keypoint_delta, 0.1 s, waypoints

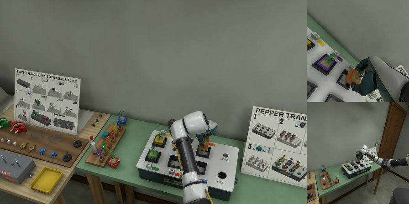R 167 838 768, 16 98 -6, 33 0 94, 34, tips 15 22 124, 24 71 125, 7 71 125, -10 42 56, -22 41 51. Base. Camera 997, -3 63 78, 100 6 0

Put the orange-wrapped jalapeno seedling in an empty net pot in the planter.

R498523501505500514497500487t500511498i500494499m500494498r500500500l501499501 B500500500
